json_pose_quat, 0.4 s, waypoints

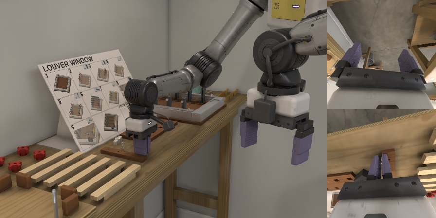R 486 -27 27, 0 0 -100, 55 83 0, 8. L 267 403 198, 0 0 -100, -58 82 0, 94. Base. Camera 527 1003 453, -10 -95 -28, -99 10 0
{"right": {"position": [0.486, -0.027, 0.027], "rotation": [0.001, 0.290, 0.957, 0.001], "gripper": 0.008}, "left": {"position": [0.267, 0.403, 0.198], "rotation": [0.000, 0.303, -0.953, 0.000], "gripper": 0.094}, "base": [0.000, 0.000, 0.000]}

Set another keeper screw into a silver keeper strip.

{"right": {"position": [0.485, -0.028, 0.038], "gripper": 0.007}}
